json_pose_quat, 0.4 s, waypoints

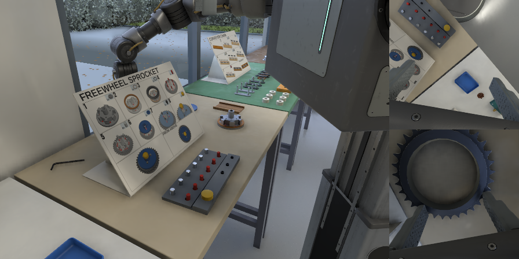R 542 -472 909, 0 0 -100, 81 -59 0, 81. L 312 19 1346, 0 0 -100, 0 100 0, 110. Base. Camera 368 496 1358, -7 -89 -45, -100 8 0
{"right": {"position": [0.542, -0.472, 0.909], "rotation": [0.000, 0.890, 0.455, 0.000], "gripper": 0.081}, "left": {"position": [0.312, 0.019, 1.346], "rotation": [0.002, 0.000, 1.000, -0.001], "gripper": 0.110}, "base": [0.000, 0.000, 0.000]}

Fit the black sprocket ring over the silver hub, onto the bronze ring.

{"right": {"position": [0.546, -0.474, 0.907], "rotation": [-0.001, 0.891, 0.454, -0.001], "gripper": 0.070}, "left": {"position": [0.317, 0.018, 1.345], "rotation": [0.000, 0.000, 1.000, 0.000]}, "base": [0.000, 0.000, 0.001]}
